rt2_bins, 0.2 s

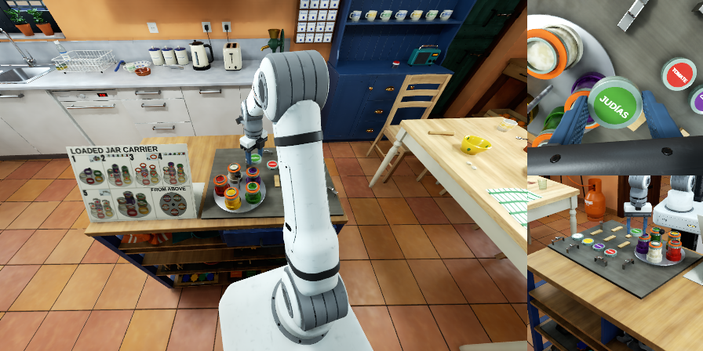R 602 -17 135, 1 0 -100, 51 -86 1, 57. Camera -1 127 686, 65 -20 -73, -29 -96 0

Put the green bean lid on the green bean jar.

0 99 140 131 128 128 128 137
